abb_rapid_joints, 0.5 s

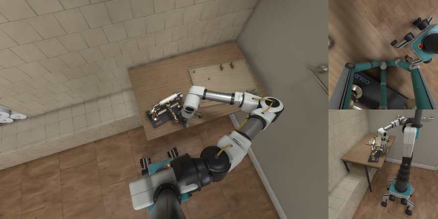R joints 72 72 -90 125 -107 78 128, 349 -260 773, 0 0 -100, -29 96 0, 15, tips 0 -15 199, 13 8 199, -10 6 199. Torso joints 317. Base. Camera 82 -26 1816, 34 -10 -93, -30 -95 0
MoveAbsJ [72.2,71.9,-89.6,125.2,-107.5,78.1,128.2], vmax, fine, tool0;
g_MoveTo 15.0;
Set_thumb [0.0,-14.9,198.9];
Set_index [12.5,8.1,199.0];
Set_middle [-10.3,6.1,198.9];
Set_torso [316.9];
Set_base [0.0,0.0,0.0];

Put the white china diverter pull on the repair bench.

MoveAbsJ [72.2,71.8,-89.6,125.1,-107.5,78.0,128.2], vmax, fine, tool0;
g_MoveTo 24.2;
Set_thumb [0.0,-20.7,198.7];
Set_index [17.7,10.7,198.9];
Set_middle [-16.1,9.4,198.6];
